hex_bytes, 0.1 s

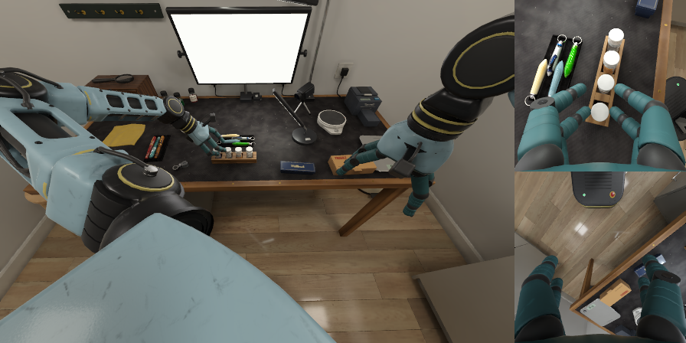R 238 282 193, 0 100 0, -72 0 69, 112, tips 19 -66 131, 19 66 131, -19 66 131, -19 -66 131. L -153 483 504, 54 83 13, 23 0 -97, 37, tips 19 27 131, 19 -27 131, -19 -21 130, -19 22 130. Camera 558, 0 79 62, 100 0 0

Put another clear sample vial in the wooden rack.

800800800800800800000800800800800800800800800800800800800800800800800800800A578008008008008008008007E5812800819812
